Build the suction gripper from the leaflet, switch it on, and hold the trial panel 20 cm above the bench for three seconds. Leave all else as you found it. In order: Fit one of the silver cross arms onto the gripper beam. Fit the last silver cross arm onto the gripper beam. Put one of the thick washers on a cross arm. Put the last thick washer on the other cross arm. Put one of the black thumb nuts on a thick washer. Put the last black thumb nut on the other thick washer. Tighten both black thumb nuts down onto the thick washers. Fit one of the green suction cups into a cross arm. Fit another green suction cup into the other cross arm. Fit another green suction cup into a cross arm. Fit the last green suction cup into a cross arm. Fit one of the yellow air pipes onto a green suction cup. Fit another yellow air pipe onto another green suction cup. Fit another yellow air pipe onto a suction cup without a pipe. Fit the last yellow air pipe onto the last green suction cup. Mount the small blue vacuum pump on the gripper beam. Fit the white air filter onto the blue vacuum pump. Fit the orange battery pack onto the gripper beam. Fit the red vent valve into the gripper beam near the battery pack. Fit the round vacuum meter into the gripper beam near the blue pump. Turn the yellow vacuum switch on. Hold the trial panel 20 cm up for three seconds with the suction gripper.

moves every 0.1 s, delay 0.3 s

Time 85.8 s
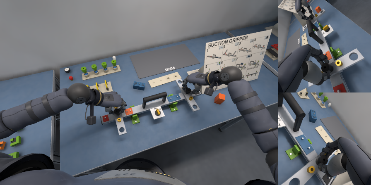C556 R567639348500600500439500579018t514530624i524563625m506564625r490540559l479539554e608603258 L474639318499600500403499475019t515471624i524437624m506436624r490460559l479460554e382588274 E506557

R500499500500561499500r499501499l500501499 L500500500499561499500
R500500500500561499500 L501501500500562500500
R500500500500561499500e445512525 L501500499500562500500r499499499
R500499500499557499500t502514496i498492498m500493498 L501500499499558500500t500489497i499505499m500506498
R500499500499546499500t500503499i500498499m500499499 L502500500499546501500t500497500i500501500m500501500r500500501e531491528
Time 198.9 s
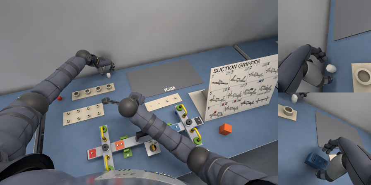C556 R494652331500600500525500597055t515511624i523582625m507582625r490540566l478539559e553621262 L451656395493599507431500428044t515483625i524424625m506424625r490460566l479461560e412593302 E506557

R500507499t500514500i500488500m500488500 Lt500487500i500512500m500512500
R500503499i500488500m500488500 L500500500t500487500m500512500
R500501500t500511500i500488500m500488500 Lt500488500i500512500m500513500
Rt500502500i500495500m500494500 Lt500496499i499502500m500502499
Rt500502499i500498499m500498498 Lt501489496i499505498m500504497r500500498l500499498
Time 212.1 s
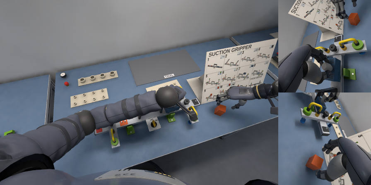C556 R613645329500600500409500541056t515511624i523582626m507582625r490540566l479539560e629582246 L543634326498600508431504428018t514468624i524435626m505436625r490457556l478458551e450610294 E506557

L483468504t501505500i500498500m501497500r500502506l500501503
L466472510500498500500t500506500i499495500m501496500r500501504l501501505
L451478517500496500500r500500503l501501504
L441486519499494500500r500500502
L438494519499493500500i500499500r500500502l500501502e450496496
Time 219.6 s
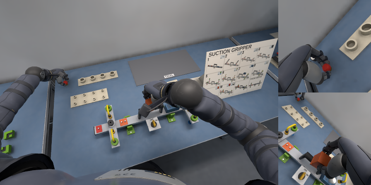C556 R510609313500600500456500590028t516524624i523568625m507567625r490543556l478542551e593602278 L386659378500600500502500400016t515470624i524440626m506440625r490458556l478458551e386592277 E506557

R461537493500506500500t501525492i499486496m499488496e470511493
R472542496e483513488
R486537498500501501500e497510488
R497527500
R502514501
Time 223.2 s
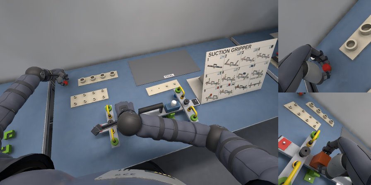C556 R482638310499600501472499596028t515524624i524567625m507567625r490543556l478542551e567611279 L386659379500600500502500400016t515470624i524440626m506440625r490458556l478458551e386592277 E506557

hold
R500501500
R500503501
R501505501
R500506500
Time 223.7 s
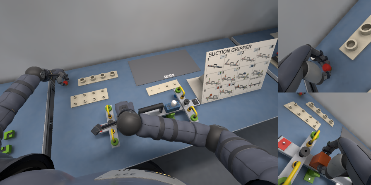C556 R482638310499600501472499596028t515524624i524567625m507567625r490543556l478542551e567611279 L386659378500600500502500400016t515470624i524440626m506440625r490458556l478458551e386592277 E506557

R500508500
R501510500
R501510500
hold
hold
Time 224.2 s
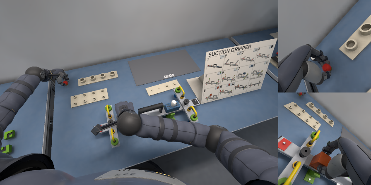C556 R481638310499600501471499596028t515524624i524567625m507567625r490543556l478542551e567611279 L386659379500600500502500400016t515470624i524440626m506440625r490458556l478458551e386592277 E506557

Rt501513497i499494498m500494498 L508496495t503481494i497511496r500499500
R501506500t500499500i500499500m500499500 L519491488
Rt500499500i500502500m500502500 L531485480
R501503500t500498500i500503500m500503500 L540479474t503479493i498512496
R500491499t500498500i500504500m500504500 L545475471t503476492i498513496m500510496
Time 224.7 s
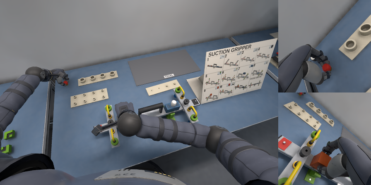C556 R481639310499600501472499596029t515523624i524567625m507567625r490543556l478542551e567612278 L387658378500600500502500400016t515470624i524440626m506440625r490458556l478458551e385592276 E506557

R501478500t500493500i500508500m500509500r500499502l500499501 L547474470t503474491i498514495m499511495
R505470501i500508500m500508500r500498506l501497503 L548473470
R511467504t500497500m500506500r500498506l501498505e503490513 L549472470i498515494
R528468513r500497504e519486513 L550472471
R545472522r500500504l500500502e536485508 L550472472
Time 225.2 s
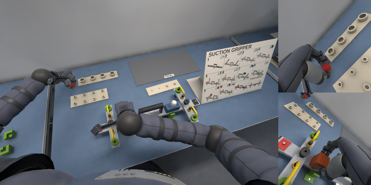C556 R482636310499600501471499596039t515518624i524572625m507572625r490543556l478541551e567611279 L408647364500600501502501400015t515470624i523439626m506440625r490457556l478458551e379590265 E506557

R555479528r500501503l500500502e548484501 L550472471
R558486530r500501503e552482496 L550472470
R558491530r500500502l500500502 L547474469
R558494529500501500500 L542476471
R560498528l501500502 L533482478
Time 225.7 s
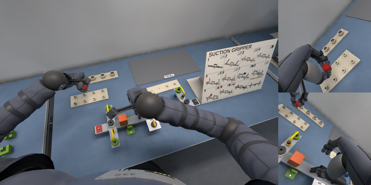C556 R499621318499600501472499596048t515515624i524578625m507578625r490540564l478539557e580604283 L433632348500600501502501400015t515470624i524440626m506440625r490457556l478458551e380592263 E506557

R562502528 L523489486
R560507526 L512495494
R553511523 L504498499
R537515516 L500500500
R521517509
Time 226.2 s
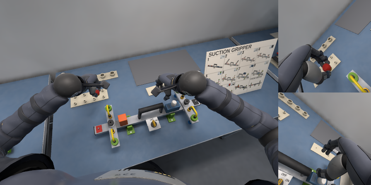C556 R531618333499600500472499596048t515515624i524578625m507578625r490540566l479539559e607594274 L453621335500600500502500400015t515470624i524440626m506440625r490457556l478458551e389600268 E506557

R508511504
R502504501
hold
R500500500
hold
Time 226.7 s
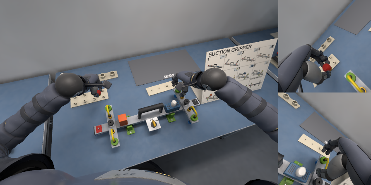C556 R548625340499600500472499596048t515515624i524578625m507578625r490540566l479539560e617590265 L454621334500600500502500400015t515470624i524440626m506440625r490457556l478458551e390600269 E506557

B502500506
B504500517
B507500530
R498500501 L499501500 B510500542
L498500500 B513501552
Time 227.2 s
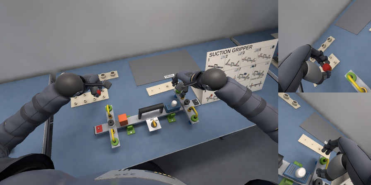C556 R548625341499600501472499596048t515515624i524578625m507578625r490540566l479539560e617590264 L454621335500600500502500400015t515470624i524440626m506440625r490457556l478458551e390600270 E506557

B515501561
B516501568
R499500500 Lt502475490 B518501573
R499500500e501497502 L499500499 B519501577
B519501579
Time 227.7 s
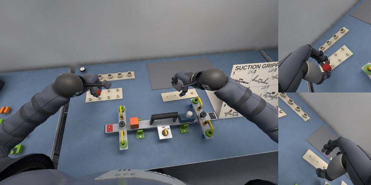C556 R548625341499600501472499596048t515515624i524578625m507578625r490540566l479539560e617590261 L453620334500600500502500400015t515470624i524440626m506440625r490457556l478458551e390600271 E506557

B519502579
B519502576
B518501571
B516501564
B514501557
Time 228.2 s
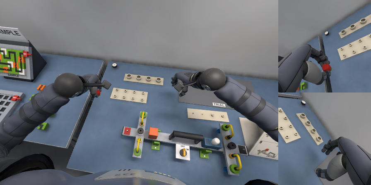C557 R548625341499600501472499596048t515515624i524578625m507578625r490540566l479539560e618589261 L453621334500600500502500400015t514469624i524440626m505440625r490457556l478458551e390600271 E506557

B511501547
L501500500 B508501535
R501499499 B506501524
B503500512
R502500499 B501500507
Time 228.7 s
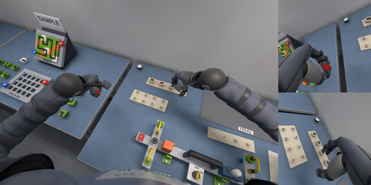C557 R548625341499600500472499596048t515515624i524578625m507578625r490540566l479539560e617589263 L453621334500600500502500400015t514469624i524440626m505440625r490457556l478458551e390600269 E506557

L501499499 B500500514
L501499499 B500500529
L499500500 B500500543
B500500555
R498500501 L498500500t503475491i496515494 B500500564
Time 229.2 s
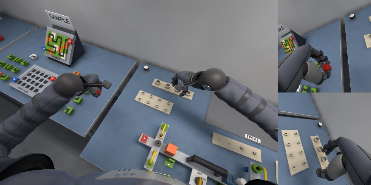C556 R548625341499600501472499596048t515515624i524578625m507578625r490540566l479539560e617589264 L453621334500600500502500400015t514469624i524440626m505440625r490457556l478458551e389600270 E506557

L499500499 B500500571
B500500575
R499499499 B500500576
B500500574
B500500570
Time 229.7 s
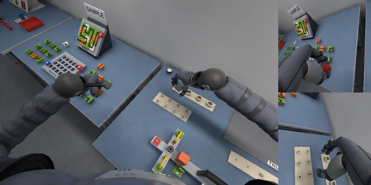C556 R548625341499600501472499596048t515515624i524578625m507578625r490540566l479539560e618589262 L453621334500600500502500400015t514470624i523440626m505440625r490457556l478458551e391600272 E506557

B500500564
R501500500 B500501555
B500501544
B500501530
R502500499 B500501516
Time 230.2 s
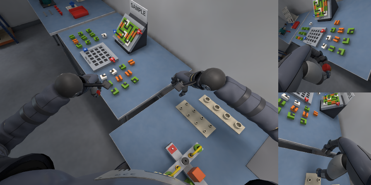C556 R548625341499600501472499596048t515515624i524578625m507578625r490540566l479539560e618589263 L454621334500600500502500400015t514470624i522440626m505440625r490457556l478458551e390600271 E506557

L502499500
R502500499
hold
hold
hold
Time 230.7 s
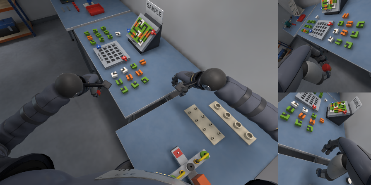C556 R548625341499600501472499596048t515515624i524578625m507578625r490540566l479539560e617589265 L454621334500600500502500400015t514470624i522440626m505440625r490457556l478458551e389600269 E506557

R509503504t500496500i500505500m500504500 B500500500
R520507509
R532510514
R540511518
R546513522
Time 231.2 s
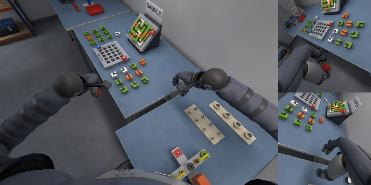C556 R551626342499600501472499596052t515513624i524580625m507580625r490540566l479539560e618589265 L454621334500600500502500400015t514470624i522440626m505440625r490457556l478458551e390600269 E506557

R549514525
R551515524500501500500
R552515523
R550516523
R548517524
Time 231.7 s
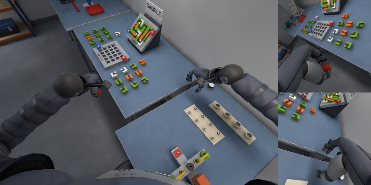C556 R574633352499600500472500596056t515512624i524583625m507582625r490540566l479539560e623584260 L454621334500600500502500400015t514470624i522440626m505440625r490457556l478458551e390600269 E506557

R547519524
R548520524
R545522523 Lt502475491i499515495
R537523520
R523523512500501499500
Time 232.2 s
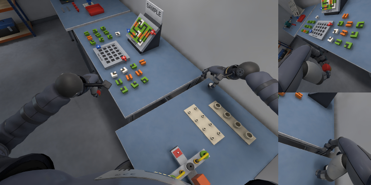C556 R600642365499600500473500596056t515511624i524583625m507582625r490540566l479539560e622583263 L454621334500600500502500400015t514470624i522440626m505440625r490457556l478458551e389600269 E506557

R511519505
R504512500
hold
hold
R500500500
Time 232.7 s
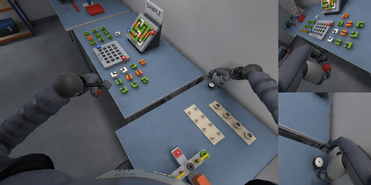C557 R614653372499600500474500596056t515511624i524583625m507582625r490540566l479539560e615586272 L454621334500600500502500400015t513470624i524441626m505440625r490457556l478458551e389600269 E506557

R500502500 Li496515494m501512494
R500508501
R501515501
R500518501 Lt504475491i498514494m499510495
R500516501t500506500i500496500m500496500
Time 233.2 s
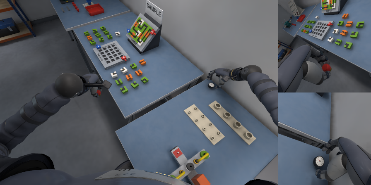C556 R615654372500600500474500597056t515511624i524583625m507582625r490540566l479539560e614586273 L454621334500600500502500400015t513470624i524441626m507440625r490457556l478458551e389600269 E506557

R500510501t500513500i500488500m500488500
Rt500513500i500488500
Rt500511500i500489500m500488500
Rt500503500i500496500m500499500
Rt501505499m499497499r500500499l500500499 Lt505474490i496514494m499511495
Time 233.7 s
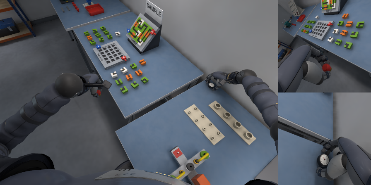C557 R615662372499600500474500597040t515520624i524575625m507574625r490540566l479539560e610589275 L454621334500600500502500400015t513470624i524441625m507439625r490457556l478458551e389600269 E506557

Rt501515496i499495498m499494497r500500497l500500498
R500498500t501516495i499494498m499492497l500500497
R500490500t501514496i499493498r500500497
R499479499t501515496i499491498m500490497r500500497l501501497
R491467492r500500497e523487483
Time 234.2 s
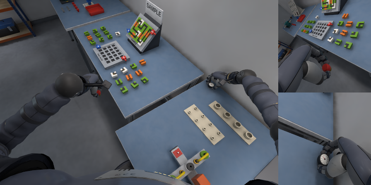C556 R615662372500600500474500597029t515526624i524570625m506570625r490540564l479539558e610589275 L454621334500600500502500400015t514470624i523440625m507440625r490457556l478458551e389600269 E506557

R479459484t501516496i499490498r500500497l501501498
R469459476t501518495m500490497r500500497l500500498
R462461472t501521494i498490498m500489497l500500498
R458462469t501523493i498489497m500488496r500501498l500500498
R456462467r500501498l500501498
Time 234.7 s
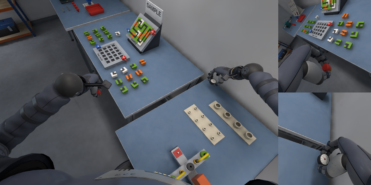C557 R609646368500600501474499597028t515526624i524568625m506569625r490540560l479540554e618584269 L454620334500600500502500400015t514470624i523440625m507440625r490457556l478458551e389600269 E506557

R457465467
R460469471r499501499l500501499
R468476479
R479484487 Lt505475491i498515495
R490492494r500502499
